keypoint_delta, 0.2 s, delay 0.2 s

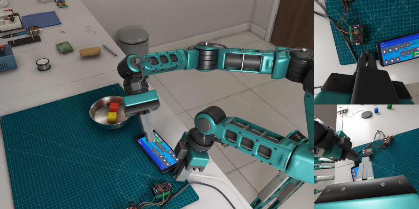R -24 610 589, 27 61 -75, -94 1 -33, 0. L 61 708 538, -31 95 -5, -15 0 99, 10. Camera 726, 0 64 77, 100 1 0

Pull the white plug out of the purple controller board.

R498497517496500498487500497 L497499500507501495502501514
